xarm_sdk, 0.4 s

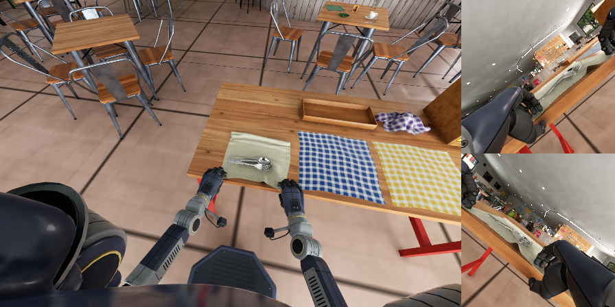R 422 -132 -2, 62 13 -77, 76 16 63, 28, tips 16 26 124, 21 69 125, 4 71 126, -12 66 121, -27 90 109. L 424 119 -2, 62 -13 -77, -75 16 -64, 21, tips 16 -34 122, 21 -69 125, 4 -70 125, -12 -66 122, -28 -68 109. Base. Head 12 54. Camera 102 15 661, 57 12 -81, 20 -98 0
right.set_servo_cartesian([422.2, -131.5, -1.9, 140.6, 0.2, 101.8])
right.set_gripper_position(252)
right.move_thumb(15.6, 26.4, 123.8)
right.move_index(20.7, 68.9, 125.1)
right.move_middle(3.7, 70.6, 125.7)
right.move_ring(-12.4, 66.3, 121.3)
right.move_little(-27.3, 89.8, 108.8)
left.set_servo_cartesian([423.9, 118.6, -2.3, -140.4, 0.1, -102.0])
left.set_gripper_position(183)
left.move_thumb(15.8, -33.8, 122.3)
left.move_index(21.3, -68.7, 125.0)
left.move_middle(4.0, -70.3, 124.9)
left.move_ring(-12.3, -65.9, 121.6)
left.move_little(-28.1, -67.8, 109.3)
base.move(0.0, 0.0, 0.0)
head.move(11.5, 54.4)

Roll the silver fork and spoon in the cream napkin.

right.set_servo_cartesian([421.6, -131.0, -3.7, 141.0, 0.2, 101.8])
right.set_gripper_position(224)
right.move_thumb(15.5, 29.2, 123.5)
right.move_index(20.7, 67.2, 125.1)
right.move_middle(3.7, 68.0, 125.5)
right.move_ring(-12.4, 65.5, 121.3)
right.move_little(-27.3, 78.5, 108.9)
left.set_servo_cartesian([422.4, 118.5, -5.3, -140.9, 0.1, -102.0])
left.set_gripper_position(148)
left.move_thumb(15.6, -34.9, 122.6)
left.move_index(20.9, -63.8, 124.3)
left.move_middle(4.0, -67.2, 124.4)
left.move_ring(-12.3, -64.3, 121.6)
left.move_little(-27.1, -65.7, 109.3)
head.move(11.4, 54.4)
